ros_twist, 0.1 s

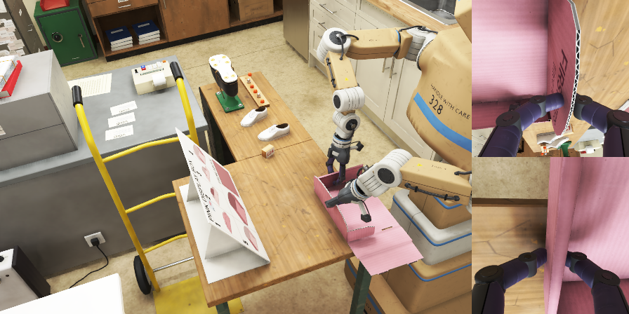R 402 -117 25, 18 11 -98, 0 99 11, 2, tips 0 -9 143, 0 9 144. L 470 25 88, 10 -51 -86, 99 4 10, 0, tips 0 21 144, 0 8 139. Base. Camera 930 716 1026, -17 -73 -67, -94 31 -10

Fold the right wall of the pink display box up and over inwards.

right_twist: {linear: {x: 0.003, y: 0.003, z: -0.011}, angular: {x: -0.45, y: 0.00, z: 0.00}}
right_gripper: {position: 0.001}
right_thumb: {thumb_x: 0.000, thumb_y: 0.000, thumb_z: 0.000}
right_index: {index_x: 0.000, index_y: 0.004, index_z: 0.013}
left_twist: {linear: {x: 0.000, y: 0.003, z: 0.000}, angular: {x: 0.00, y: 0.00, z: 0.00}}
left_gripper: {position: 0.000}
left_thumb: {thumb_x: 0.000, thumb_y: 0.000, thumb_z: 0.000}
left_index: {index_x: 0.000, index_y: 0.000, index_z: 0.000}
cmd_vel: {linear: {x: 0.000, y: 0.000}, angular: {z: 0.00}}
